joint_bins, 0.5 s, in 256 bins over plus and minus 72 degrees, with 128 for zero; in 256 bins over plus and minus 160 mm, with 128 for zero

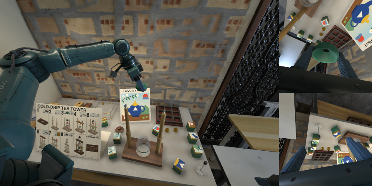R joints 100 77 -116 137 -108 50 -165, 360 -208 253, 31 35 -88, -76 65 0, 98. L joints 109 56 -100 92 107 -71 -15, 541 252 402, 27 -32 -91, 77 64 0, 58. Torso joints 487. Base. Head 27 33. Camera 109 41 675, 74 38 -55, 46 -89 0

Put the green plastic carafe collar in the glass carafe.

128 128 128 128 128 128 128 227 134 132 124 154 108 131 185 121 128 128 128 128 128 128
